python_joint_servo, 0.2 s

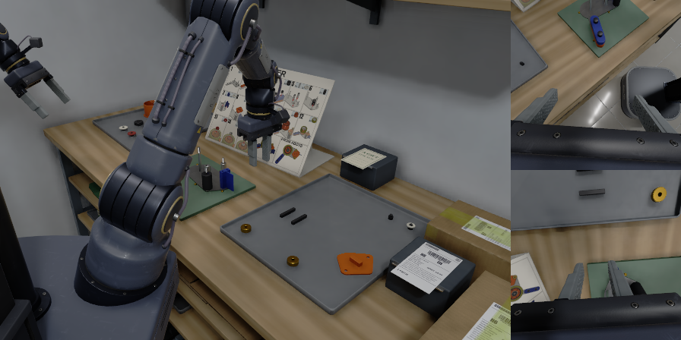R joints 14 22 -7 95 -19 57 125, 443 -391 120, 0 0 -100, -69 72 0, 35. L joints 17 34 22 73 3 76 -91, 538 172 225, -2 -57 -82, -100 4 0, 110. Torso joints 480. Base. Camera -522 -411 607, 88 3 -47, 3 -100 0
right.servo_j([0.253, 0.386, -0.130, 1.658, -0.325, 0.991, 2.174])
right.gripper.move(0.035)
left.servo_j([0.304, 0.590, 0.389, 1.281, 0.051, 1.319, -1.591])
left.gripper.move(0.110)
torso.move(0.480)
base.move(0.000, 0.000, 0.000)

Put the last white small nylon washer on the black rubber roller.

right.servo_j([0.350, 0.375, -0.154, 1.622, -0.296, 0.998, 2.036])
base.move(0.000, 0.000, 0.001)
